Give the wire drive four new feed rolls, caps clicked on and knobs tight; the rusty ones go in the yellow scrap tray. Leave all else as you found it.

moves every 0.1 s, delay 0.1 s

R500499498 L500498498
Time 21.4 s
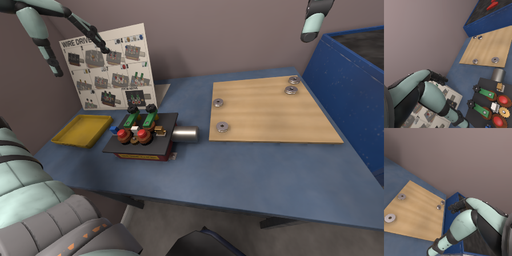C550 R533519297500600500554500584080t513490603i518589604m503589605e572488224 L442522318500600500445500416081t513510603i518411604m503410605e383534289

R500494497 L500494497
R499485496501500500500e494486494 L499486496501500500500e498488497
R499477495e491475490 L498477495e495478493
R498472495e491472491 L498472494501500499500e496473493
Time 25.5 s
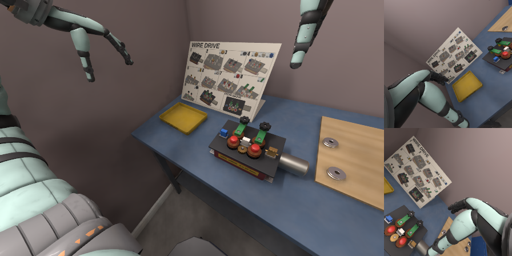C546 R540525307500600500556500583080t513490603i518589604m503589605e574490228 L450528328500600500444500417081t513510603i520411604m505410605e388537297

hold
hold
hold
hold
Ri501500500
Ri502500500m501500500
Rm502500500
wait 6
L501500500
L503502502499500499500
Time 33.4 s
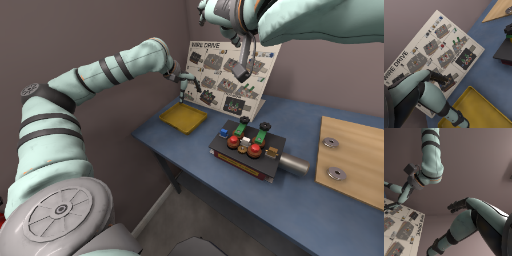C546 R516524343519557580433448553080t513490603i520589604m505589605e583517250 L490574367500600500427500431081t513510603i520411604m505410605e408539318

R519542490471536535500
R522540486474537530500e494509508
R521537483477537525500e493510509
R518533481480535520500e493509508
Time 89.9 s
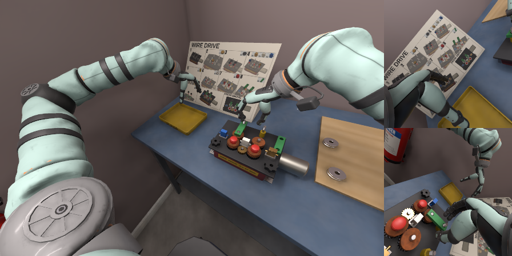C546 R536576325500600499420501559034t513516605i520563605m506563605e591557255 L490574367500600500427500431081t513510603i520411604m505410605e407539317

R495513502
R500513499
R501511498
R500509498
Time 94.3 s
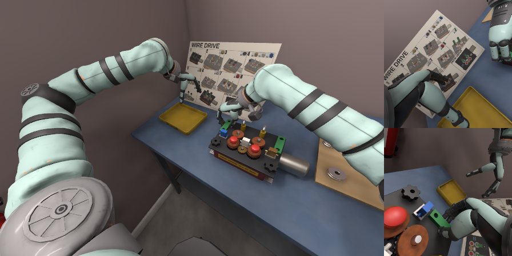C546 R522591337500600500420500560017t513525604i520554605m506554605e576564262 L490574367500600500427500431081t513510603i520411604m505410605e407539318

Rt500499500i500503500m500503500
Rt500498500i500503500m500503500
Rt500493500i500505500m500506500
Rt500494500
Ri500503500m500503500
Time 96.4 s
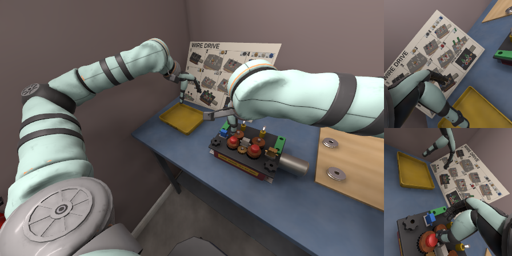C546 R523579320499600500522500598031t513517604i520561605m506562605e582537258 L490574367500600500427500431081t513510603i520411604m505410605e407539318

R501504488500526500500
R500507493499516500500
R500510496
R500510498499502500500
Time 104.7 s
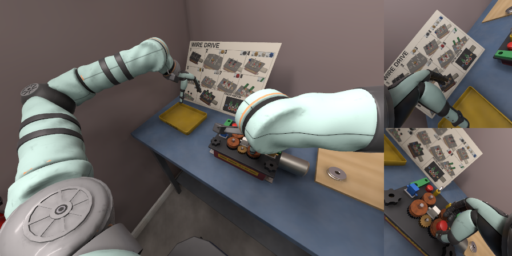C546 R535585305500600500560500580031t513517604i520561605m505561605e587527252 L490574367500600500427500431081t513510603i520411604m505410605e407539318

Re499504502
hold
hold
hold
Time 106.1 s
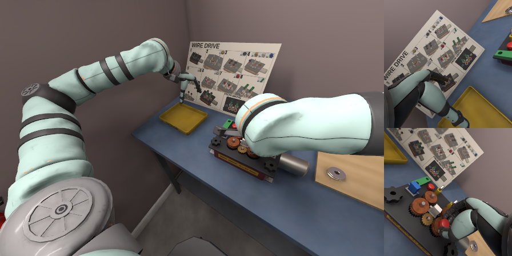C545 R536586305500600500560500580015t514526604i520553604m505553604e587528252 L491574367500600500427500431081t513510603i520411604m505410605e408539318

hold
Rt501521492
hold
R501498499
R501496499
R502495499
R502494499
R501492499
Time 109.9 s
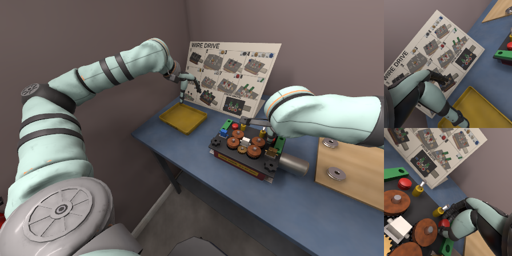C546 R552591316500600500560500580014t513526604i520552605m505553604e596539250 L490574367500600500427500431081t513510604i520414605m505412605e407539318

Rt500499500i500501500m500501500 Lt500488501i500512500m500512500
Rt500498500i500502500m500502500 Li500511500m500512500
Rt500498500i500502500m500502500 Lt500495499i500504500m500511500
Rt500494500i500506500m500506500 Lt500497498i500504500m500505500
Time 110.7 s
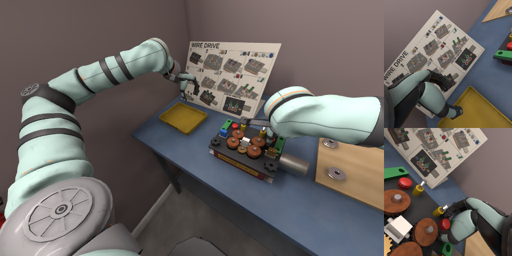C546 R552592316500600499560500580031t513517604i520560605m505561605e596539249 L490574367500600500427500431042t513489605i520434605m505434605e407539318

R500495499 Lt500500499i500498501m500498501
R500491499 L501498498500501500500t500499500i500499500m500499500
R500486498 L504498494500505500500t500501500
R500482498i500500501m501501501 L509498489500510500500
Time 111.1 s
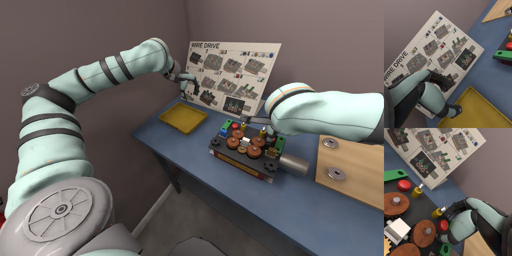C546 R552589316500600500560500580032t513516604i520561605m505561605e595538249 L491574366500600500426500433043t513488604i520433606m505433605e407539318

R501478499 L516498481500516500500i500499500
R503477498500499500500 L523498474501519500500
R510480492500496500500 L530498468500520500500
R520485485500492500500e522505481 L535497462500521500500
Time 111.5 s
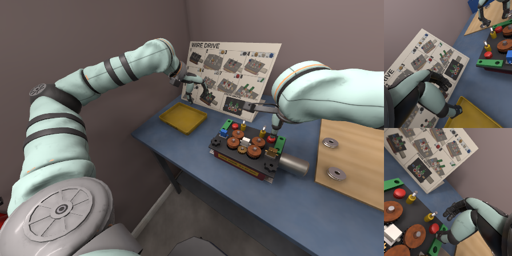C546 R553580316500600500559500581033t513516604i520562606m506562606e596533248 L499574357500600500412500453044t513489604i520432605m505433605e410540319

R530493479500488500500 L538497460500521500500
R536500475500485500500 L538498460500521500500
R538505474500483500500 L537498460499521500500e531506515
R538508474500483500500 L536500460499521500500e534505514
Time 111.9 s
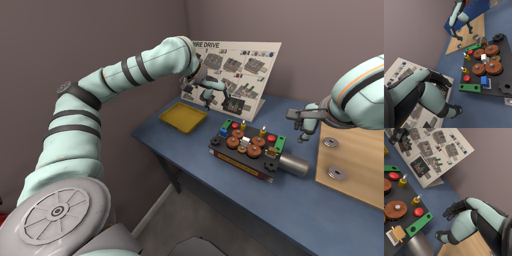C546 R566578307500600500542500591033t513516604i520561606m506562606e608537235 L515574340500600500401500484044t513489604i520432605m505433605e419543326

R536512475500483500500 L536501460500521500500
R535515476499483500500 L535502461500521500500
R532519478499483500500 L534504463499521500500
R527522481500483500500 L531507466499521499500
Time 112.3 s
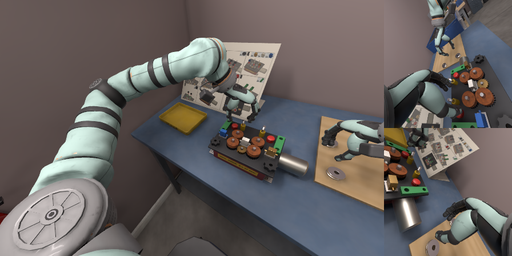C545 R582585297500600500517500599033t513516604i520561606m506562606e620546214 L531575324499600500401499516044t513489604i520432605m505433605e435546332

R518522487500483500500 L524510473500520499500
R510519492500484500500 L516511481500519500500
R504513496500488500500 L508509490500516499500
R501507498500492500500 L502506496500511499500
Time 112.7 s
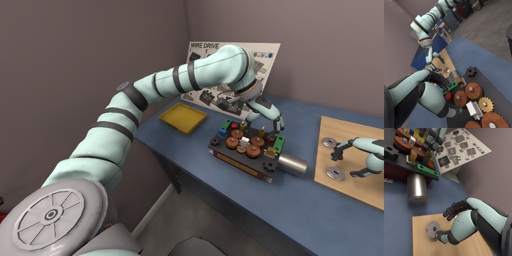C545 R589595292500600500492500600033t513516604i520561606m506562606e622554202 L540580313499600500411499545044t513489604i520432605m505433605e449551334

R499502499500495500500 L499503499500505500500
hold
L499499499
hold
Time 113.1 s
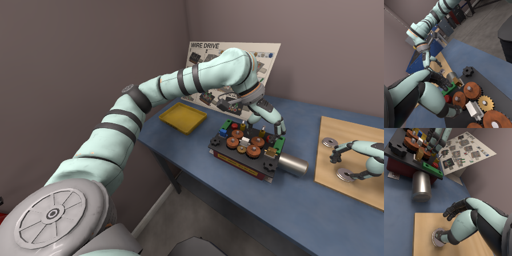C545 R590596291500600500486500599033t513516604i520561606m506562606e623555200 L541582313499600500414499551044t513489604i520432605m505433605e452554334

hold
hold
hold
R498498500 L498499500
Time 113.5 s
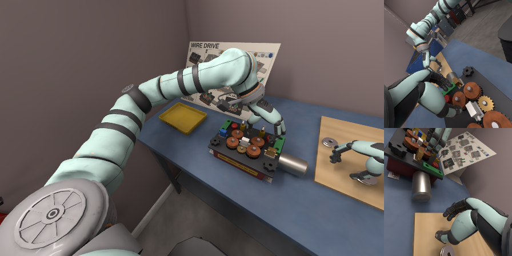C545 R590596292500600500486500599033t513516604i520561606m506562606e623555201 L541582313499600500414499551044t513489604i520432605m505433605e452554334

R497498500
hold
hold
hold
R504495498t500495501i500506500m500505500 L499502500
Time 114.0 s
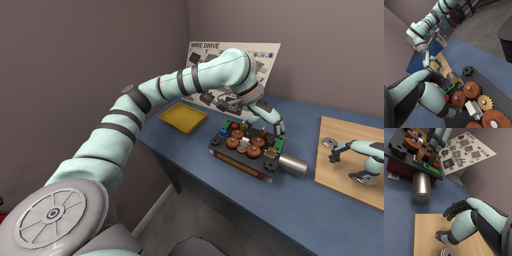C545 R589596292500600500486500599033t513516604i520561606m506562606e623555201 L541582313499600500414499551044t513489604i520432605m505433605e452554334

R510492496t500493501i500508500m500507500 L499507500499500499500
R521495494t500493500 L500510499
R531501492 L499511499
R530507492 L499509499
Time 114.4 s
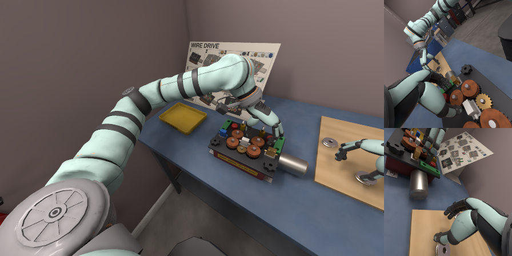C545 R594595290500600500486500599045t513511605i520568606m506568606e623554198 L541585313500600499414500551044t513489604i520432605m505433605e451556334

R524513493499500499500 L500506499
R512516496
R503515498
R499511499
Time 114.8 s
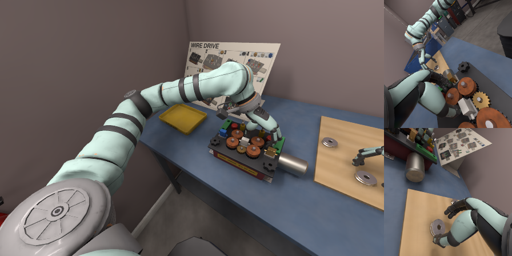C545 R605600288500600499486501599048t513509604i520569606m506569606e623556193 L541588313500600499414500551044t513489604i520432605m505433605e451558334

R499507499
hold
R499499500
hold
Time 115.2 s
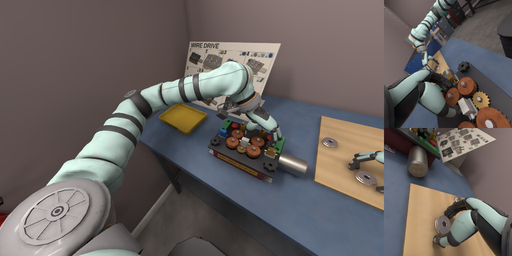C545 R605604288500600499486501599048t513509604i520569606m506569606e623558193 L541588313500600499414500551044t513489604i520432605m505433605e451558334

hold
Rt500504500i500498500m500497500 Lt500497500i500503500m500503500
Rt500506500i500496500m500494500 Lt500495500i500505500m500505500
Rt500506500i500495500 Lt500495500i500505500
Rt500505500i500494500m500494500 Lt500495500i500505500m500505500
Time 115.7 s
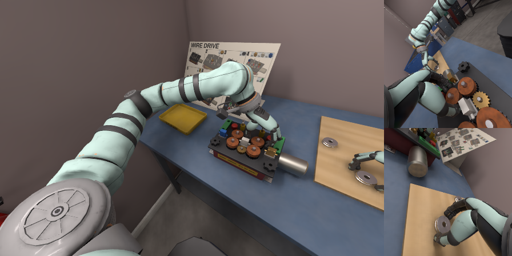C545 R605604288500600499486501599041t513512604i520567606m506565606e623558193 L541588313500600499414500551038t513486605i520436605m505436605e451558334

Rt500504500i500494500m500494500 Lt500501500i500505500m500505500
Rt500504500i500493500m500494500 L499499499i500505500m500505500
R499499499t500499500i500493500m500499500 Lt500499500i500501500m500501500
Rt500500499i500498499m500498499 Lt501489498i500503499m500502499
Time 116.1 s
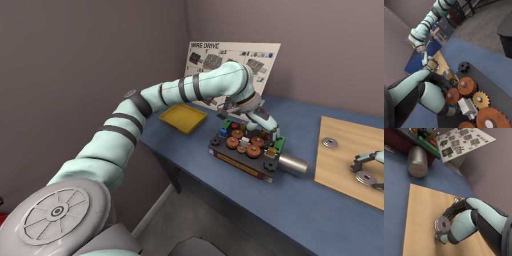C545 R605604288500600499486501599032t513515605i520560606m506560606e623558193 L541588313500600499414500551034t513487605i520440606m505440605e451558334

Rt500509499i499496499m500495498 Lt501481496i499506498m500505498
Rt501517497i499494498m499492497 Lt502477495i499509498m500508497
L499498500t501480495m500509497
R499496500t501516497i499493498 L499494499t501480495i499511498m500510497
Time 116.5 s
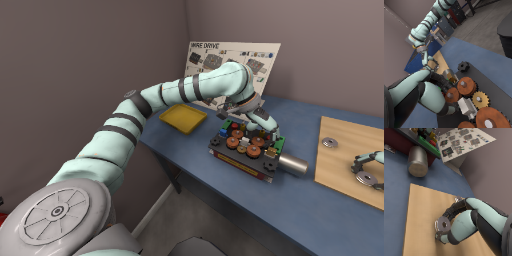C545 R605604288500600499486501599030t513516604i520558605m505559605e623558193 L541588313500600499414500551030t513483604i520440605m505440605e451558334

R499494500m500492498 L499489499
R499491499 L499483499
R499487499500499500500t501516497i499492499 L498479501
R497482500500497500500t501517496 L491479508500497500500
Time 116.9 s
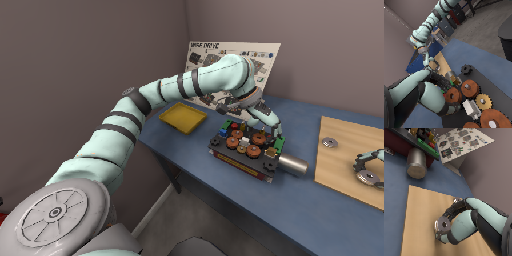C545 R605602288500600499486501599030t513516604i520558605m505559605e623557193 L541583313500600499414500551030t513483604i520441606m506440605e451556334

R494478501501495500500t501519496i499491498m500491497 L482481516500495500500
R485472504500492500500t502521494i499490497m500489496 L473486526500492500500
R476468508500489500500 L465492534500490500500
R467468512500489500500 L461497538501490500500
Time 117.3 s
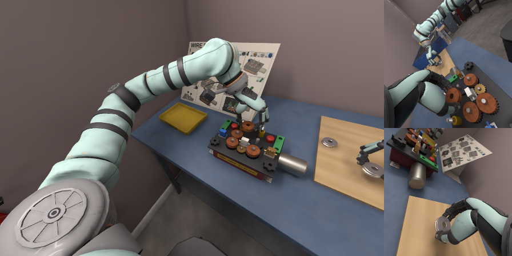C545 R600592289500600500476500597029t513517604i521558605m505559605e623554195 L532577323500600499409500542030t513483604i520441606m506440605e443551334

R462472514500489500500 L462500538501490500500
R459476515500489500500 L463503538500489500500
R457479515500489500500 L463504537500489500500
R456482516500489501500 L463505537500489501500
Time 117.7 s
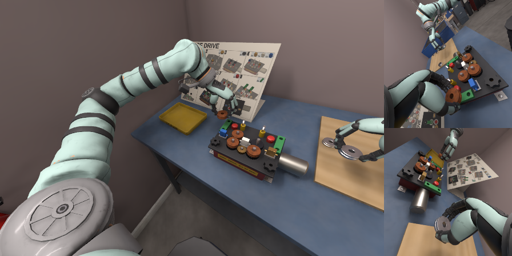C545 R584581296501600499460501591029t513517604i521558605m506559605e622551207 L516578340501600500404501527030t513483604i520441606m506440605e427550330

R455485516501489501500 L463507536500489501500
R455488516501489500500 L464508536501490500500
R455490516501489500500 L464509536501490500500t503479494
R454492516501489501500 L464512535500489501500
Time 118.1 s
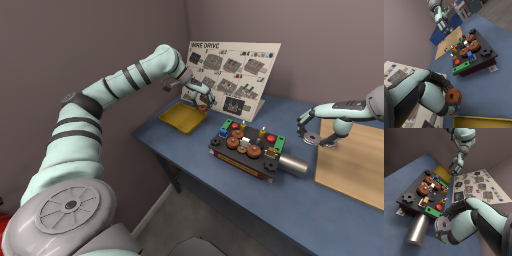C546 R567575303501600500446501584029t513517604i521558605m506559605e617549223 L501581355501600500401501513030t513483604i520441606m506440605e416550325

R455495516500489501500 L465514534500489501500
R460499514500489500500 L468516532501489501500e493503496
R467503511501489500500 L472517529501489501500e496504498
R478506506501492501500 L479517521501489500500e497505499
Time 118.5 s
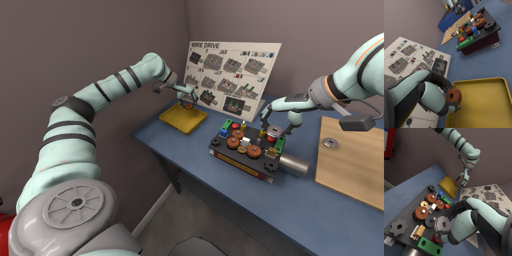C546 R545574311500600499431501572029t513517604i521558605m506559605e608548238 L485589372500600499400500494029t514482604i520441606m506440605e410551322

R487508503501495501500 L486517513501490500500t501480495e497504498
R495507500501497500500 L493511506501492501500
R499506498 L497506501501495501500
L500503498
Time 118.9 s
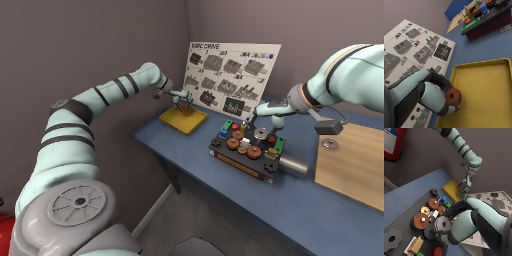C545 R541579313500600500426500567029t513517604i521558605m506559605e604551244 L479597378500600500402500481029t514482604i520441606m506440605e409552321

L501500498500499500500
L501498499
hold
L500497498
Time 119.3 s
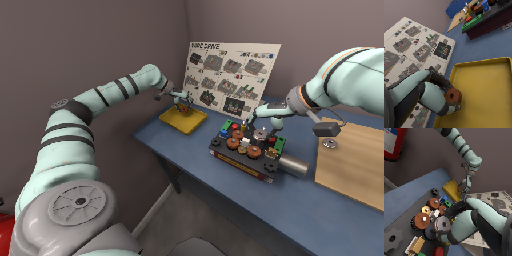C545 R540579313500600500426500567029t513517604i521558605m506559605e604552244 L479598378500600500402500480029t514482604i520441606m506440605e408552320

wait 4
R501499498 L501498498
L501498497
R501498498
hold
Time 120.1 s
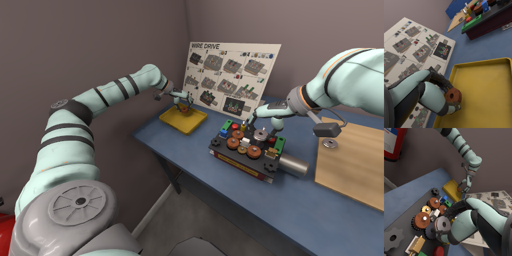C545 R541579313500600500426500567029t513517604i521558605m506559605e604552243 L480598378500600500402500480029t514482604i520441606m506440605e408552320

hold
R501500498 L501502499
R502502499 L501508498
R501505499 L501512498
R500508498 L501514498
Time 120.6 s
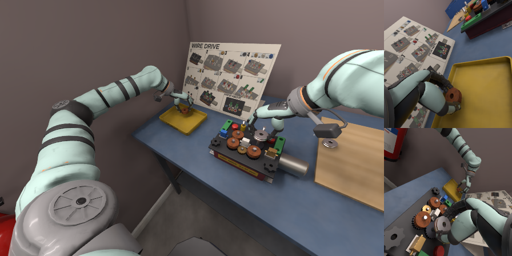C545 R541580313500600500426500567029t513517604i521558605m506559605e604553243 L480600378500600500402500480029t514482604i520441606m506440605e408553321

R500508498 L500511498
R500507499t503521495i497489497 L500507498
L500502499
hold
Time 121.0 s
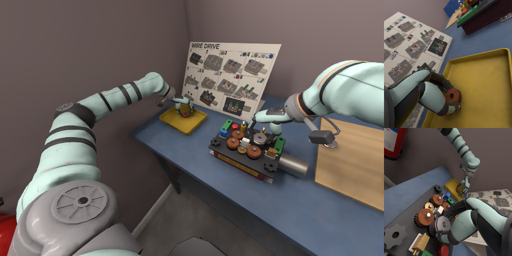C545 R541584313500600500426500567029t513517604i521558605m506559605e604556243 L480605378500600500402500480029t514482604i520441606m506440605e408556321

hold
R501501498
R501504498
R500506498
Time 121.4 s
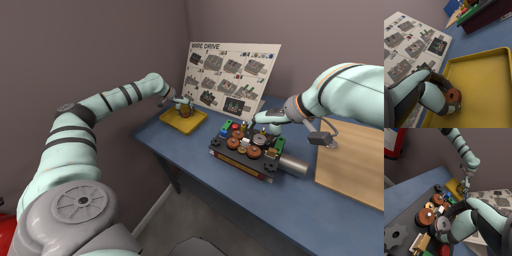C545 R541585313500600500426500567029t514517604i519558605m506559605e605556243 L480606378500600500402500480029t514482604i520441606m506440605e408556321

R500506498t500521495i499489497m500490497
R501505498
R501503498
hold
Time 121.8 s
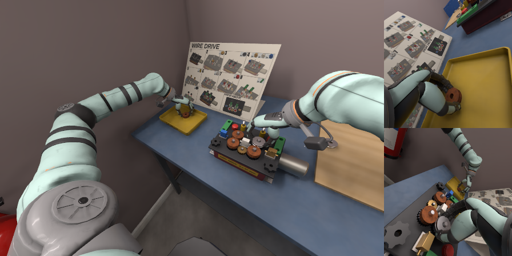C545 R541588313500600500426500567029t514517604i520558605m506559606e605558243 L480606378500600500402500480029t514483604i520441606m506440605e408556321

R500499499 Lt500480495
hold
hold
R500499498t500516496i499492498m499492497 L500499498t500485497i499508498m499508498
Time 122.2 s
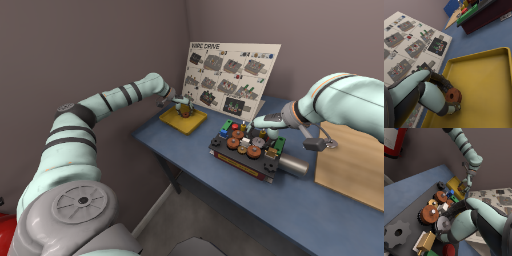C545 R541589313500600500426500567029t514517605i520558605m506559606e605558243 L480606378500600500402500480030t513483604i520441606m506440605e408556321

Rt500505499i500497499m500497499 Lt500495499i500503499m500503499
Rt500499500i500501500m500501500 Lt501500500i500499500m500499500
Rt500499500i500501500 Lt501501500i500498500
Rt500498500i500502500m500502500 Lt501501500i500498500m500498500
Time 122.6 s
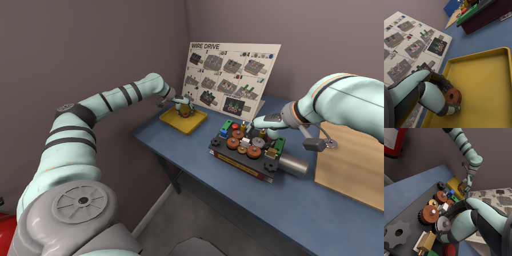C545 R541589313500600500426500567032t514515605i520560605m506561606e605559243 L480606378500600500402500480032t513484605i521440606m506439605e408556321

Rt500498500i500502500m500502500 Lt501502500i500497500m500498500
Rt500495500i500506500m500506500 Lt500505500i500493500m500494500
Rt500493500i500509500m500508500 Lt500505500m500494500
Rt499495500 Lt500503500m500496500
Rt499498500i500504500 Lt500501500
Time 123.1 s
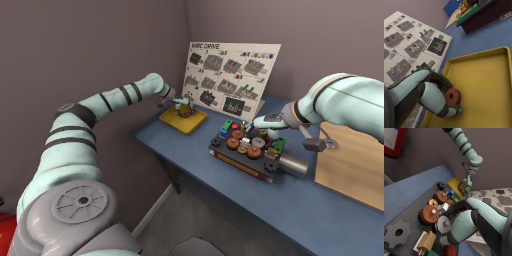C545 R541589313500600500426500567045t513510605i520567605m506568606e605559243 L480606378500600500402500480043t513489605i521433606m506433605e408556321

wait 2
R501498499 L500497499
R501495499 L501494499
R500491498 L501489498
R500486498 L500483498
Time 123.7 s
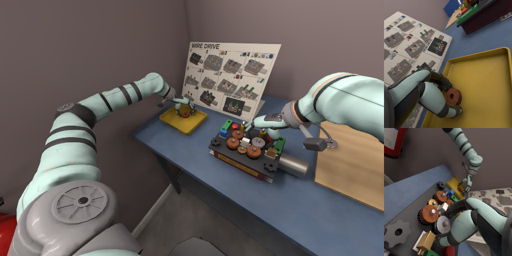C545 R541588313500600500426500567048t513509605i520569605m506570606e605558243 L480605378500600500402500480045t513489605i521432606m506432605e408556321

R502483498500501500500 L500479498
R510482499500503500500 L505475492500503500500
R522484501500506500500 L511471485500507500500
R536490502500509501500 L519471474500511500500
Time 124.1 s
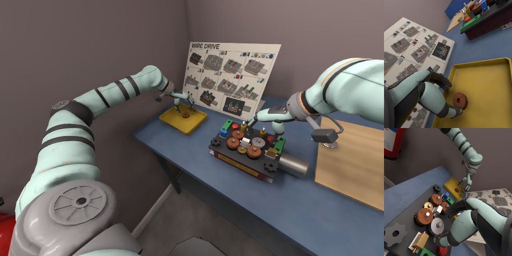C545 R543582313500600500427500569048t513509605i520569605m506570606e605554242 L481597377500600500402500481045t513489605i520432606m506432605e408553321

R547495502500512500500 L527472464500514500500
R551500502500513500500 L531476460500515500500
R551503503500513500500 L532480458500514500500
R551506503500513499500 L533484456499514500500
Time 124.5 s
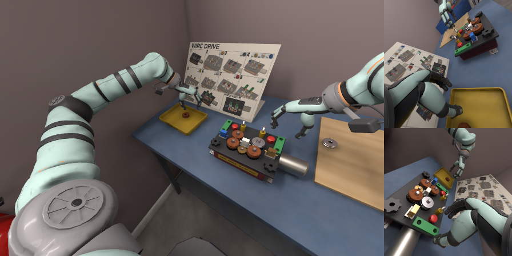C545 R562580315499600500440500580048t513509605i520569605m506570606e611553234 L491586363500600501400500501045t513489605i520432606m506432605e410550322

R550508503500512499500 L533486456499515499500
R550510503500512500500 L534487456499515499500e522501512
R549513503501513500500 L534489455500515500500
R546516502501513499500 L534491455500515500500
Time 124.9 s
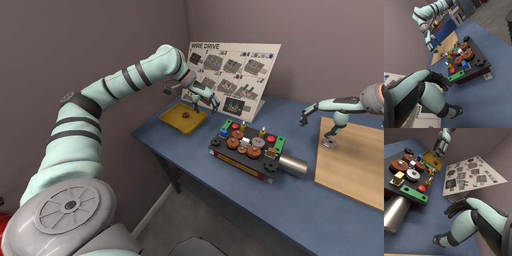C545 R584584317499600500456500590048t513509605i520569605m506570606e615555227 L506579344500600501403500522045t513489605i520432606m506432605e417549325

R540517502500513499500 L534492455499515499500
R530517501500513499500 L533494456499515499500
R520516500500512499500 L533496456499514500500
R509513500501509499500 L532499458500514500500
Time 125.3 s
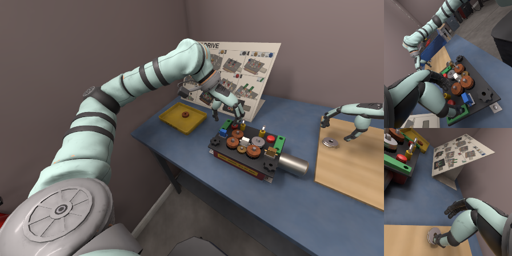C546 R602592318499600500475500597048t513509605i520569605m506570606e616558223 L520576325500600501410500544045t513489605i520432606m506432605e430550331

R503508500501506500500 L529502461500515499500
R500502499500503500500 L523505469499514499500
L516508477499513500500
L508509487500511500500
